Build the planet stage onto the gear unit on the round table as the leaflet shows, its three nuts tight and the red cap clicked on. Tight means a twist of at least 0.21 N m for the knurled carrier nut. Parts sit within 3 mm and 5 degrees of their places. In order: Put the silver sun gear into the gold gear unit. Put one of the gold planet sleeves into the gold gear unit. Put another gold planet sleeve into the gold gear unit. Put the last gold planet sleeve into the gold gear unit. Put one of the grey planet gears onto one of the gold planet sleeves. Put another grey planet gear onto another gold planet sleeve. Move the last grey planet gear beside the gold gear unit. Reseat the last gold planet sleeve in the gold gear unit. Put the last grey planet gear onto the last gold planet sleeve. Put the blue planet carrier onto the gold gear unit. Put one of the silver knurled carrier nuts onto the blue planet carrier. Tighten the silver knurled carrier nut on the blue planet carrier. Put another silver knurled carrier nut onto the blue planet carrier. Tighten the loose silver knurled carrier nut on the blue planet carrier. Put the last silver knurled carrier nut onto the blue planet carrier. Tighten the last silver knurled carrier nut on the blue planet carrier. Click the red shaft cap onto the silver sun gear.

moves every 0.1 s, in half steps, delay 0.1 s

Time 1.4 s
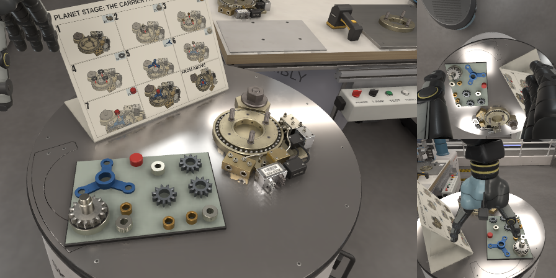C542 R421588384500600499492501600152t500408676i530590678m500590678r470590678e367465297

hold
B505500500
B516500500
B531500500
B546500500
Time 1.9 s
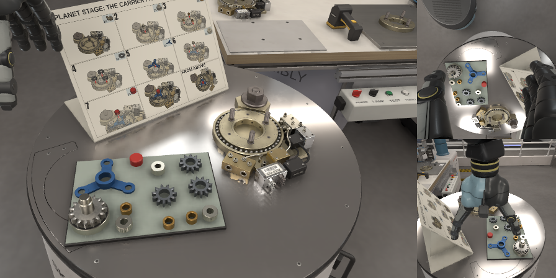C542 R425588385500600499492501600152t500408676i530590678m500590678r470590678e369465297

B556500500
B560500501
B559500501
B554500501
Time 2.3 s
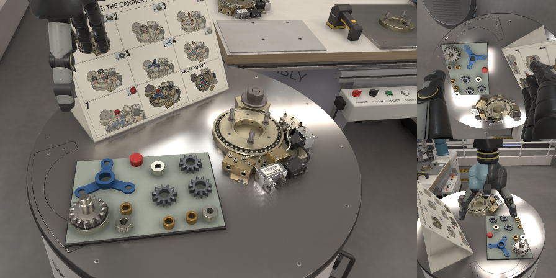C542 R448588387500600499492501600152t500408676i530590678m500590678r470590678e390465299

B543500500
B529500500
R494498499
hold
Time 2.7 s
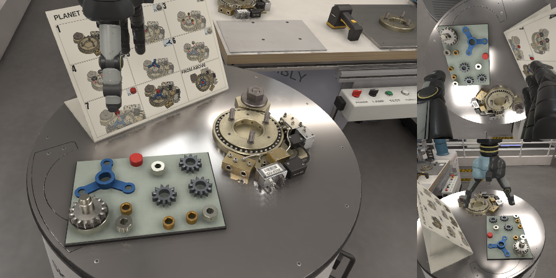C542 R463588388499600499492501600152t500408676i530590678m500590678r470590678e408465301

hold
hold
hold
hold
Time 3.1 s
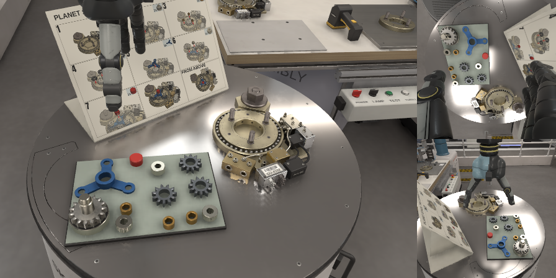C542 R463588388499600499492501600152t500408676i530590678m500590678r470590678e409465301

hold
Ri500503499r500503499
Ri500513494r500513494
Ri500520490r500520490
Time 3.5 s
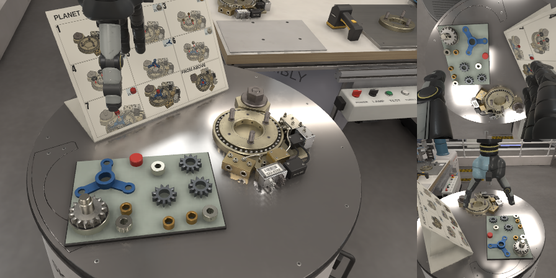C542 R463588388500600499492501600152t500408676i530592678m500590678r470592678e409465301

Ri500528483r500528483
Ri500521485r500521485
Ri500511491r500511491
Ri500505496r500505496
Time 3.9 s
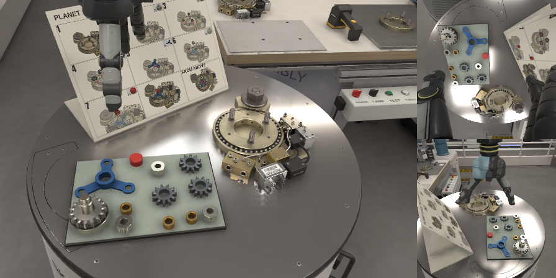C542 R463588388500600499492501600152t500407676i530619662m500590678r470619662e409465301

Ri500509492r500509492
Ri500507494r500507494
R496508483500494500500t500504500m500497500
R488522457500486500500t500507500m500493500
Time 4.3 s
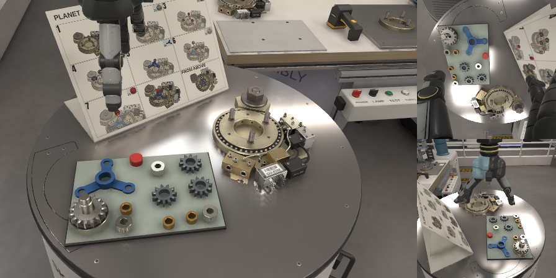C542 R463588388500600499492501600152t500408676i530624658m500590678r470624658e409465301

R477540426500478500500t500510500m500490500
R470554405502470499500t500510500m500490500
R467566394502466499500t500510499m500490499
R468574391500466500500t500508499m500490499
